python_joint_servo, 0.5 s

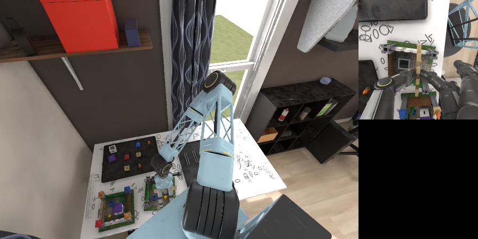R joints 53 77 42 143 58 -50 124, 366 -20 154, -4 2 -100, -87 49 5, 2, tips 0 -15 174, 30 95 176, 0 11 176, -30 96 176. Torso joints 725. Base. Camera 3 153 1168, 55 -43 -72, -62 -79 0
arm.servo_j([0.919, 1.346, 0.726, 2.492, 1.021, -0.875, 2.164])
arm.gripper.move(0.002)
arm.move_thumb(0.000, -0.015, 0.174)
arm.move_index(0.030, 0.095, 0.176)
arm.move_middle(0.000, 0.011, 0.176)
arm.move_ring(-0.030, 0.096, 0.176)
torso.move(0.725)
base.move(0.000, 0.000, 0.000)

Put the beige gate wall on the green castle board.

arm.servo_j([0.821, 1.471, 0.766, 2.508, 0.971, -1.003, 2.385])
arm.gripper.move(0.000)
arm.move_thumb(0.000, -0.001, 0.168)
arm.move_index(0.030, 0.094, 0.176)
arm.move_middle(0.000, -0.011, 0.165)
arm.move_ring(-0.030, 0.095, 0.176)
